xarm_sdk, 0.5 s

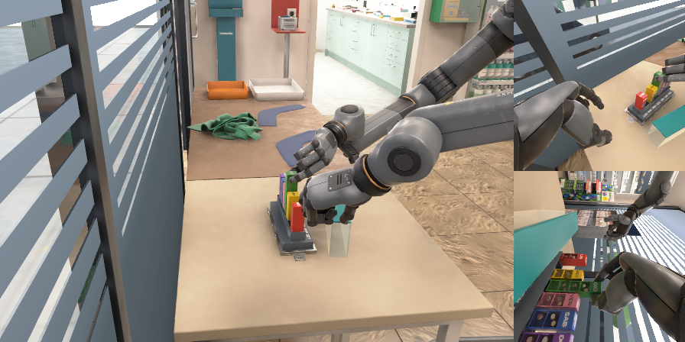R 685 -14 147, 84 14 -53, 2 96 28, 6, tips 16 30 123, 25 62 124, 6 45 63, -14 43 56. L 654 223 172, -9 -42 -90, -98 20 1, 28, tips 17 -16 123, 26 -77 125, 6 -44 75, -13 -40 66. Base. Camera 807 884 552, -4 -91 -40, -100 4 1
right.set_servo_cartesian([685.2, -14.3, 146.9, 151.7, 53.2, 155.2])
right.set_gripper_position(57)
right.move_thumb(16.2, 30.5, 122.8)
right.move_index(24.9, 62.1, 124.5)
right.move_middle(5.6, 44.7, 63.5)
right.move_ring(-13.5, 42.6, 56.4)
left.set_servo_cartesian([654.0, 223.4, 172.0, 179.4, -25.3, -101.1])
left.set_gripper_position(245)
left.move_thumb(16.8, -16.0, 123.5)
left.move_index(26.2, -76.5, 125.0)
left.move_middle(5.6, -43.8, 74.6)
left.move_ring(-13.1, -40.4, 66.4)
base.move(0.0, 0.0, 0.0)

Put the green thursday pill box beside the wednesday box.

right.set_servo_cartesian([685.1, -13.8, 140.9, 151.7, 53.1, 155.2])
right.set_gripper_position(0)
right.move_thumb(19.2, 44.3, 118.9)
right.move_index(23.9, 47.3, 119.3)
right.move_middle(5.6, 44.8, 63.5)
right.move_ring(-13.4, 42.6, 56.3)
left.set_gripper_position(246)
left.move_thumb(16.8, -15.8, 123.5)
left.move_index(26.8, -76.5, 125.0)
left.move_middle(5.6, -43.8, 74.7)
left.move_ring(-13.3, -40.4, 65.6)
